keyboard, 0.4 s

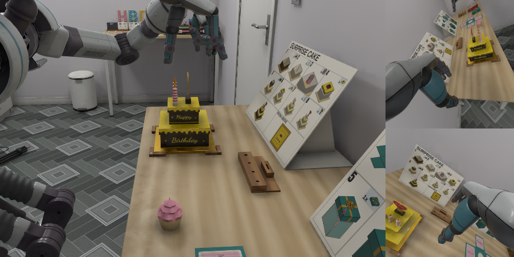R 9 159 793, 5 100 1, 99 -6 11, 75, tips 21 -8 153, 21 122 155, 9 54 93. L 42 235 1272, 0 100 0, -51 1 86, 68, tips 22 -14 153, 30 -102 155, 6 -102 154. Base. Camera 1239, 0 40 92, 100 0 0

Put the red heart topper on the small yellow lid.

R> d6 r7 s50 k1 q5 j1 x1
